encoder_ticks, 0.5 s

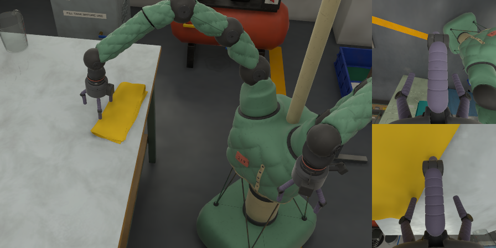R joints 29 25 14 75 -23 56 -111, 528 -512 845, 3 -5 -100, 100 6 3, 102. L joints 3 -8 3 112 -21 73 4, 369 301 1046, 0 0 -100, 0 -100 0, 102. Torso joints 96. Camera 1048 569 2027, -46 -50 -73, -77 64 4
2378,2330,2208,2896,1786,2680,780,102,2079,1955,2084,3324,1810,2878,2090,102,96

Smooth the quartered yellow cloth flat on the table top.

2396,2328,2224,2914,1780,2646,777,102,2079,1956,2084,3323,1810,2877,2090,102,96
